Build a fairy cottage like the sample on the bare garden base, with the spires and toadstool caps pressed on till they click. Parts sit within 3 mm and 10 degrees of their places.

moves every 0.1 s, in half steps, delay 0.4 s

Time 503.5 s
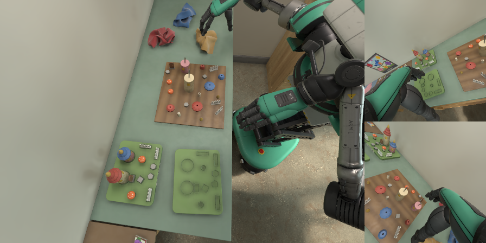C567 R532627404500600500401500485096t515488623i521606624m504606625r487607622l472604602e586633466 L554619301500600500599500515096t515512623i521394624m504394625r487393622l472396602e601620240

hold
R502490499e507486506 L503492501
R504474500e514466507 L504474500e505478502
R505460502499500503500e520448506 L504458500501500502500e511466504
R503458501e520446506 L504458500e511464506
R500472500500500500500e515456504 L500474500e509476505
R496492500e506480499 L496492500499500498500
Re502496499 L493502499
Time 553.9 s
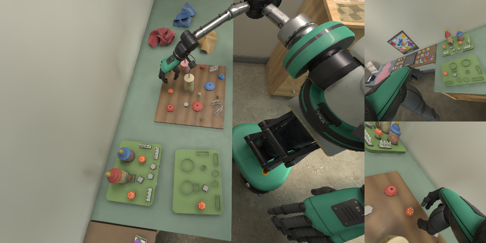C567 R477677386500600500404500473031t515524624i523570625m506570625r490540566l479539560e575610428 L562611241500600500592500540096t515512623i521394624m504394625r487393622l472396602e625613195

R493526538
R497518519
R501510506
hold
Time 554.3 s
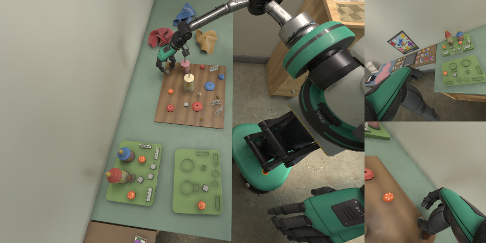C567 R472683405500600500402500478031t515524624i523570625m506570625r490540566l479539560e575613428 L562611241500600500592500540096t515512623i521394624m504394625r487393622l472396602e625613195

hold
R500500500
R500508500500502500500
R500516500500504500500
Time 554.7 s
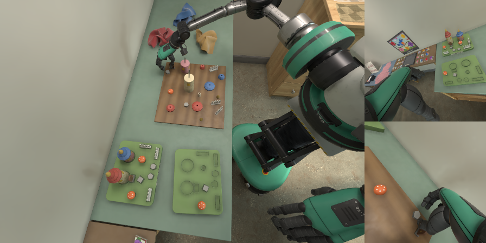C567 R472686409500600500402500479031t515524624i523570625m506570625r490540566l479539560e575615428 L562611241500600500592500540096t515512623i521394624m504394625r487393622l472396602e625613195

R500526500
R500534500500502500500
R499532498
R499524498t500502500i500498500m500497500
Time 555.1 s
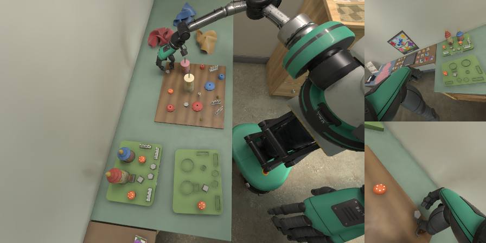C567 R472688409500600500402500481031t515524624i523570625m506570625r490540566l479539560e575616428 L562611241500600500592500540096t515512623i521394624m504394625r487393622l472396602e625613195

R500512500t500504500i500496500m500495500
R500506500i500496500m500495500
Rt500504500i500496500m500495500
Rt500503500i500496500m500495500
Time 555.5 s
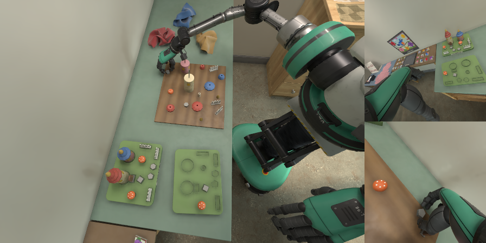C567 R471694409500600500402500482030t515524624i523569625m506569625r490540566l479539560e574621428 L562611241500600500592500540096t515512623i521394624m504394625r487393622l472396602e625613195

Rt500503500i500496500m500495500
Rt499503500i500495500m500495500
Rt499499500i500495500m500494500
R502500499t500503499i500499499m500498499l500500499
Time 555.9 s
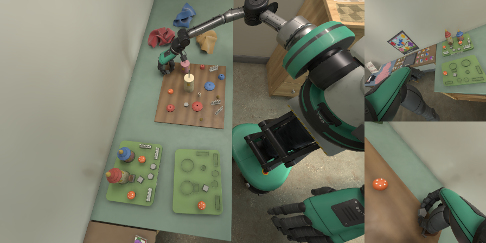C567 R471695409500600500402500482019t516529624i523564625m506562625r490540566l479539560e574622428 L562611241500600500592500540096t515512623i521394624m504394625r487393622l472396602e625613195

Rt501509498i499499499m500498498r500501498l500500498
Rt502513497i499499499m500498498r500500497l500500497
R500498500t501510497i499497499r500500497
R500492500t501509498i500495499m500494498r500500497l501500497
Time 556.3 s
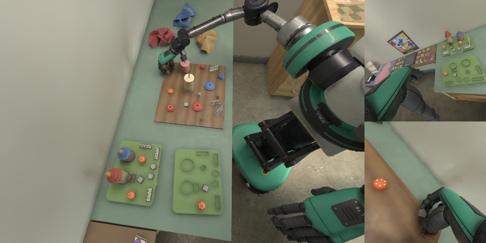C567 R471695409500600500402500482017t515528624i524560625m506558626r490540566l479539560e574622428 L562611241500600500592500540096t515512623i521394624m504394625r487393622l472396602e625613195

R499482498r500500497
R504466489500496500500r500500497l501501498
R510454478500490500500r500500497l500500498
R518450455500482500500
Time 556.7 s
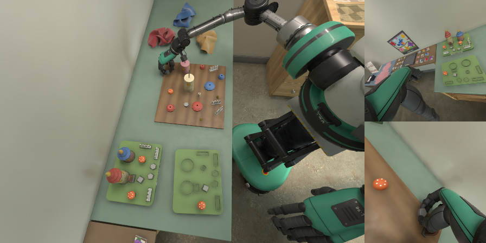C567 R471695409500600500402500482015t516531624i524562625m507560626r490540563l479539556e574622428 L562611241500600500592500540096t515512623i521394624m504394625r487393622l472396602e625613195

R525452432500474500500r500501497l500500498
R531460417499468498500
R534468409499464498500
R535474406499462498500r500501499l500501499
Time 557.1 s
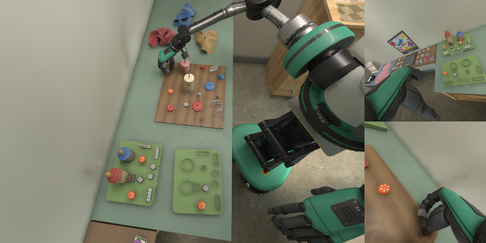C567 R473686404500600500403500475015t516531624i524561625m507559626r490540559l479540554e575614428 L562611241500600500592500540096t515512623i521394624m504394625r487393622l472396602e625613195

R535478406500460500500
R535482406498460501500
R535486406497462499500r499501499l500501499
R535488406499462498500
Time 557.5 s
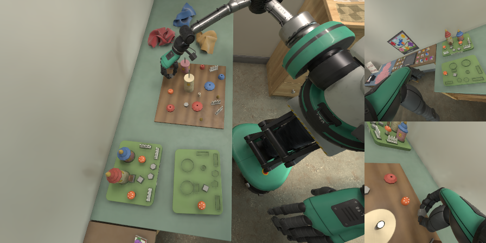C567 R480679385501600501412501452015t516531624i524561625m507559626r490541557l479540552e576609428 L562611241500600500592500540096t515512623i521394624m504394625r487393622l472396602e625613195

R535490406500462500500
R535492406500462500500
R533492407499462498500
R533492407499462498500
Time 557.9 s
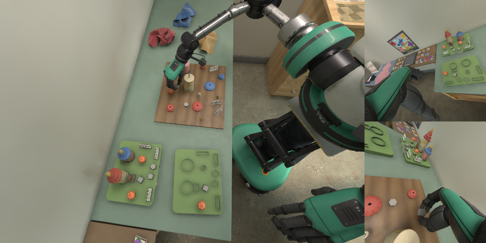C567 R488676366500600501429501429015t516531624i524561625m507559626r490542556l478542551e574619428 L562611241500600500592500540096t515512623i521394624m504394625r487393622l472396602e625613195

R535494406500462500500
R535496406500464500500
R535498406498464501500
R535500406497462499500
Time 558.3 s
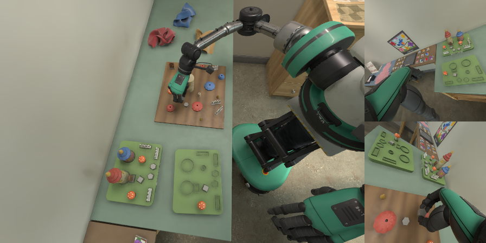C567 R495674346501600501451501413015t516531624i524561625m507559626r490542556l478542551e568636421 L562611241500600500592500540096t515512623i521394624m504394625r487393622l472396602e625613195

R535502406499462498500
R533502407500462500500
R533502407500462500500
R535504406500462500500
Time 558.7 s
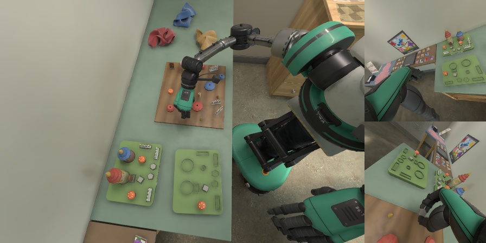C567 R502674327500600501477501403015t516531624i524561625m507559626r490542556l478542551e560646409 L562611241500600500592500540096t515512623i521394624m504394625r487393622l472396602e625613195

R536506408500464500500
R536506408498464501500
R536506408498462501500
R535508406498462501500
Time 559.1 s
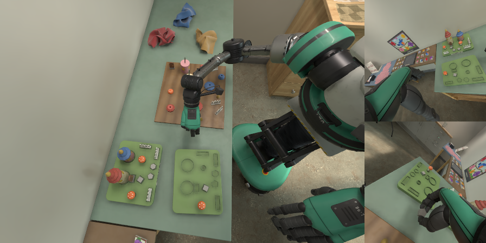C567 R509675307500600501504501400015t516531624i524561625m507559626r490542556l478542551e553651394 L562611241500600500592500540096t515512623i521394624m504394625r487393622l472396602e625613195

R535510406500464500500
R535512406500464500500
R536514408498462501500
R535520410498462501500
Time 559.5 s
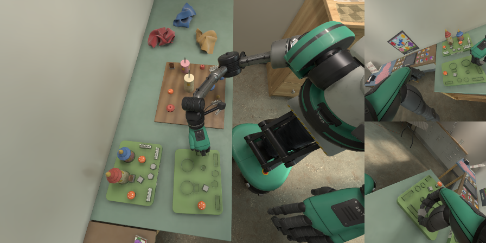C567 R517677287500600501531501405015t516531624i524561625m507559626r490542556l478542551e548653376 L562611241500600500592500540096t515512623i521394624m504394625r487393622l472396602e625613195

R534526413498464501500
R529530426501470502500
R523530442501478502500
R513524464498486501500
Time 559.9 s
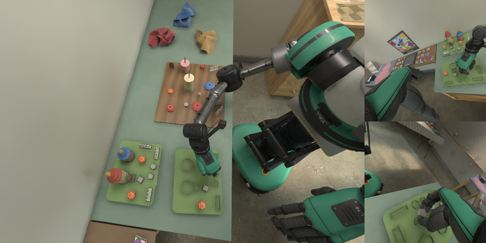C567 R524680268500600501556501417015t516531624i524561625m507559626r490542556l478542551e546652356 L562611241500600500592500540096t515512623i521394624m504394625r487393622l472396602e625613195

R506520484
R500510496498498501500
R502504499
hold
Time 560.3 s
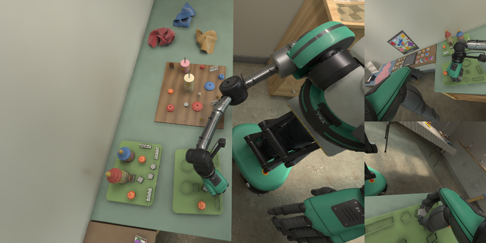C567 R529686255500600501570501428015t516531624i524561625m507559626r490542556l478542551e548649342 L562611241500600500592500540096t515512623i521394624m504394625r487393622l472396602e625613195

hold
R500504500500498500500
R497510499500496500500
R497512499500496500500
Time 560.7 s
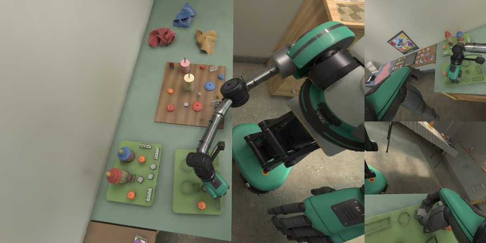C567 R529688255499600501570501429015t516531624i524561625m507559626r490542556l478542551e549650341 L562611241500600500592500540096t515512623i521394624m504394625r487393622l472396602e625613195

R499512498
R500510500t501510497m499495498r500501500
hold
R499504503
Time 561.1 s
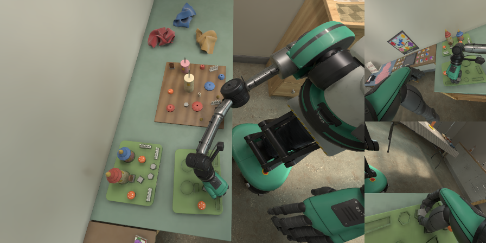C567 R529690254499600501572501430015t516531624i524561625m507559626r490542556l478542551e549650340 L562611241500600500592500540096t515512623i521394624m504394625r487393622l472396602e625613195

hold
R500502500
hold
hold
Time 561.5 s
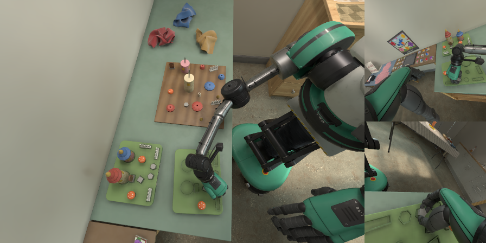C567 R528691254499600500572501430014t516531624i524561625m506559626r490543556l478542551e549650340 L562611241500600500592500540096t515512623i521394624m504394625r487393622l472396602e625613195

Rt500505499i499498499m500498499
Rt499500500i500500501m500500501
Rt500499500i500501500m500501500
Rt500499500i500502500m500502500
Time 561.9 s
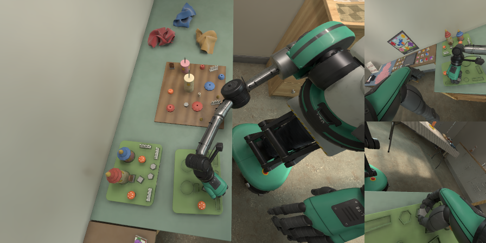C567 R529691254499600500572501430014t516531624i524561625m506559625r490543556l478542551e549650340 L562611241500600500592500540096t515512623i521394624m504394625r487393622l472396602e625613195

Rt500499500i500503500m500503500
Rt500498500i500503500m500504501
Rt500494500i500506500m500511501r500499504l500499503
Rt499496500m500512501
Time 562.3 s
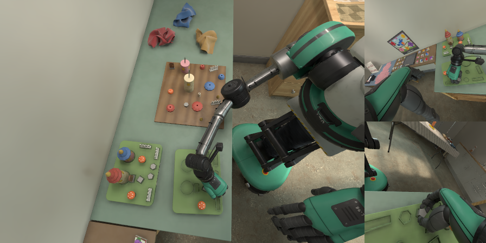C567 R528691254499600500572501430018t516529624i524562626m506559625r490543556l478542551e549650340 L562611241500600500592500540096t515512623i521394624m504394625r487393622l472396602e625613195

Rt499499500i500503500m500510500r500498506l501498506
Rm500501500r500499505l501499503
R500492500m500498500r500501503l500500503
R500482500m500497500r500500502l500500502e493490503
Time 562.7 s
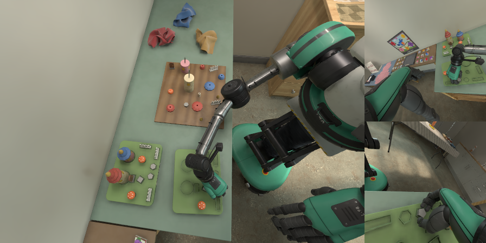C567 R528691254499600501572501430030t516524624i524568626m506569626r490542559l478541553e549650340 L562611241500600500592500540096t515512623i521394624m504394625r487393622l472396602e625613195

R501466506t500505500i500494500m500495500r500499503l501499503e490488511
R502452519m500494500l501499502e487490521
R507444541497500499500t500502499i500498499m500498499e486498543
R512448571t500506499i499496499m500496499r500500499l500500499
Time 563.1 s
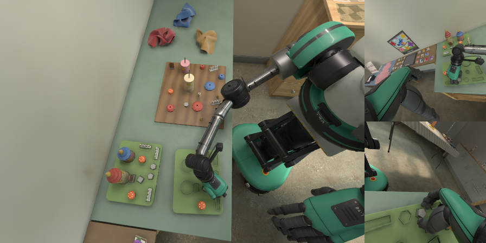C567 R528690254499600500572501430030t515525624i524569626m506570626r490542564l478540558e549649340 L562611241500600500592500540096t515512623i521394624m504394625r487393622l472396602e625613195

R514460597498500496500t500501500i500499500m500499500r501500500l501500500
R516472607t500504499i499497499m500497499r500500499l500500499
R515480609498500496500t501507498i499496499m500496499r500500497l500500497
R516486611498500496500t500498500i500501500m500500501r500500501l500500501
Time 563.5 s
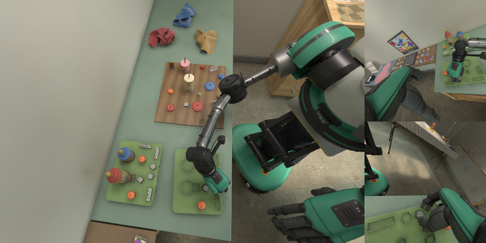C567 R530680262499600499572500430020t515530624i524564625m506565625r490540566l479539559e546649350 L562611241500600500592500540096t515512623i521394624m504394625r487393622l472396602e625613195

R514492612500502496500m500502501
R514496612500502496500t499495502i501503501r500500502l500500502
R514498612498500495500
R514502612
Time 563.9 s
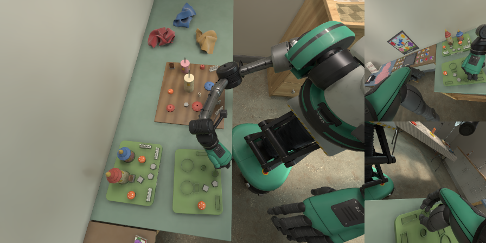C567 R533675285500600497571498430011t516535623i523560624m506561625r490540564l479539558e547653371 L562611241500600500592500540096t515512623i521394624m504394625r487393622l472396602e625613195

R514506612500500496500
R516510611500502496500
R516514611498502496500e555458605
R515518609498500496500e557442601
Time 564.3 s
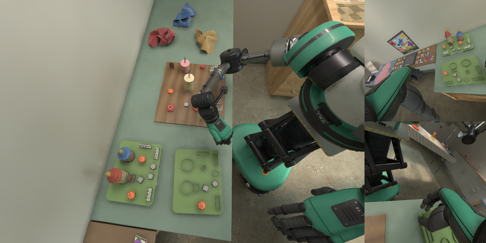C567 R536674308503600496571495430019t515530625i524563625m506564625r490540566l478539560e554654392 L562611241500600500592500540096t515512623i521394624m504394625r487393622l472396602e625613195

R513522599498500496500
R509524581
R507526556
R503522531
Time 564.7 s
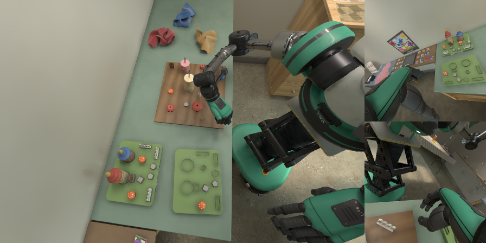C567 R539677331504600494570493429019t515530625i524563625m506564625r490540566l478539560e565645414 L562611241500600500592500540096t515512623i521394624m504394625r487393622l472396602e625613195

R502516514
hold
R501502502
hold
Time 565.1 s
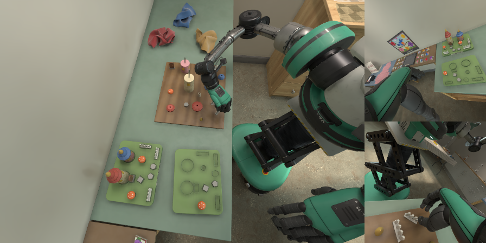C567 R541682343505600494570492429019t515530625i524563625m506564625r490540566l478539560e572635424 L562611241500600500592500540096t515512623i521394624m504394625r487393622l472396602e625613195

hold
R500508500
R500518500
R500528500499500498500
R500534500
R500532500
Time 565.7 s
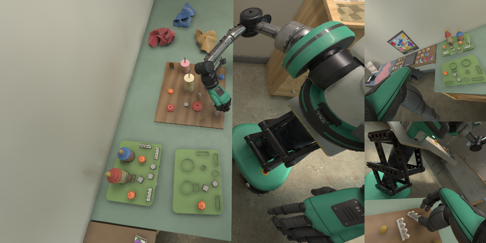C567 R541683344505600494570492429019t515530625i524563625m506564625r490540566l478539560e572635424 L562611241500600500592500540096t515512623i521394624m504394625r487393622l472396602e625613195

R502524499t500505500i500497500m500497500
R502514499t500507500i500495500m500495500
R500506500t500507500i500495500m500495500
Rt500506500i500494500m500495500
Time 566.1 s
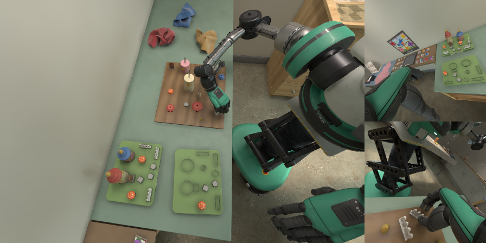C567 R541689344506600494570491429019t515530625i524563625m506564625r490540566l478539560e572638423 L562611241500600500592500540096t515512623i521394624m504394625r487393622l472396602e625613195

R500500500t500506500i500494500m500495500
Rt500505500i500494500m500495500
Rt500502500i500499500m500497500
Rt501508497i499497498m500498498r500500499
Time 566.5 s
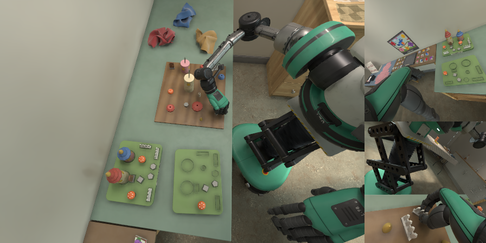C567 R541692344506600494570491429007t515537625i524558626m506559625r490540566l478539560e573639423 L562611241500600500592500540096t515512623i521394624m504394625r487393622l472396602e625613195

Rt501514495i498494497m500496497r500500497l501501498
Rt502517493i498492497m500494496
Rr500500497l501500497
R500498500m499493497r500500497l500500498
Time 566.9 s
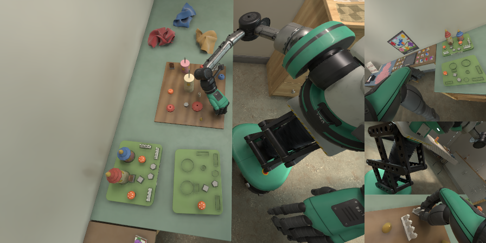C567 R541692344506600494570491429001t515539626i524555626m506555626r490540566l478539560e573639423 L562611241500600500592500540096t515512623i521394624m504394625r487393622l472396602e625613195

R500492500t502514495r500500497l500500498
R500482500r500500497l500500498
R499466492500496500500
R497452479500492500500r500501497l500501498
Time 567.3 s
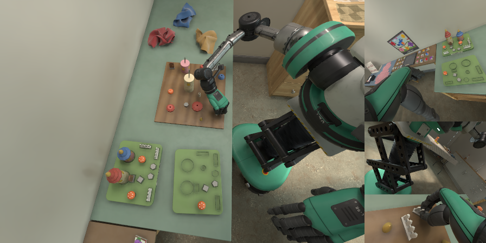C567 R541692344506600494570491429000t515542624i524555626m507556625r490540563l479539557e573639423 L562611241500600500592500540096t515512623i521394624m504394625r487393622l472396602e625613195

R495448454500484500500
R489452430500476500500l500501498
R486462408500468500500r499501498l500501498
R483472396502464499500
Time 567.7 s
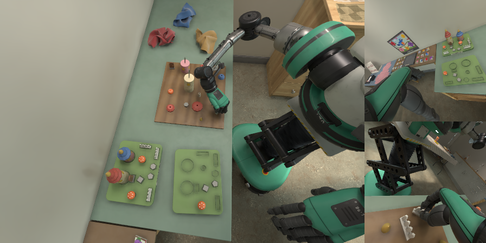C567 R540687343506600494571491430000t515541625i524554626m506555625r490540559l479540554e571640422 L562611241500600500592500540096t515512623i521394624m504394625r487393622l472396602e625613195

R484482389501464502500e422512377
R486490388501462502500r500502499e427478388
R487498390499462503500e434460389
R485504391498464501500e446456386
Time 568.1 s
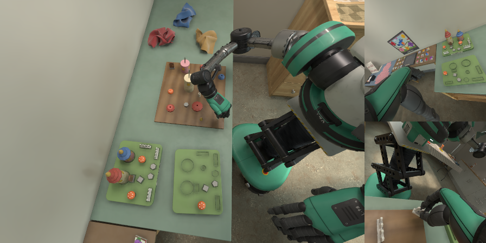C567 R538678328508600495583491445000t515541625i524554626m506555625r490541557l478541552e558652401 L562611241500600500592500540096t515512623i521394624m504394625r487393622l472396602e625613195

R484510393498464501500e460456382
R485518400498466501500e475462378
R488524413498472501500e490470393
R493528433498478501500e498474416
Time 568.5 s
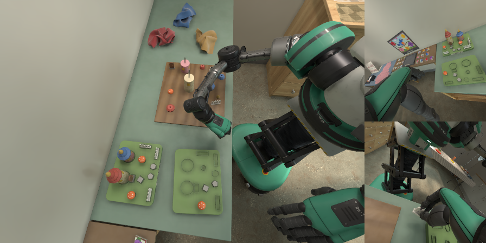C567 R535677304508600498595492469000t515541625i524554626m506555625r490543556l478541551e544646377 L562611241500600500592500540096t515512623i521394624m504394625r487393622l472396602e625613195

R494528461498486501500e501484447
R496524482
R499514494498498501500
hold
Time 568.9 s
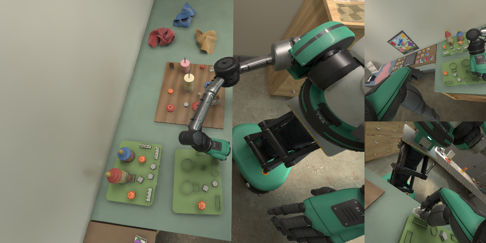C567 R532680285509600500599491492000t515541625i524554626m506555625r490543556l478541551e541639353 L562611241500600500592500540096t515512623i521394624m504394625r487393622l472396602e625613195

R500500500499500503500
hold
hold
R501506502500502500500
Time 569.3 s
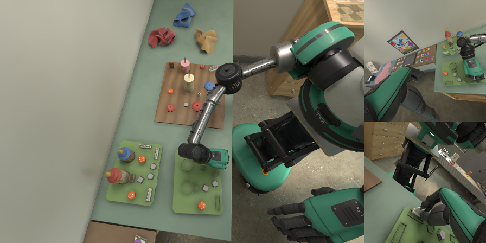C567 R532685281509600500600491497000t515541625i524554626m506555625r490543556l478541551e541638350 L562611241500600500592500540096t515512623i521394624m504394625r487393622l472396602e625613195

R500510500503502501500
R500514500
R500514500
R501514502
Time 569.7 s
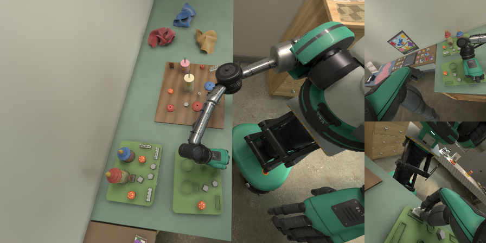C567 R532685281508600500600492497000t515541625i524554626m506555625r490543556l478541551e541638350 L562611241500600500592500540096t515512623i521394624m504394625r487393622l472396602e625613195

R500510500
R500508500
R502506499
R502504499
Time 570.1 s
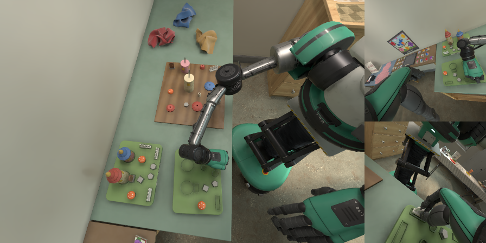C567 R531688281507600501600493496000t515541625i524554626m506555625r490543556l478541551e542639350 L562611241500600500592500540096t515512623i521394624m504394625r487393622l472396602e625613195

hold
hold
Rt501508498i499496499m500497499
Rt501500500i500500501m500499500
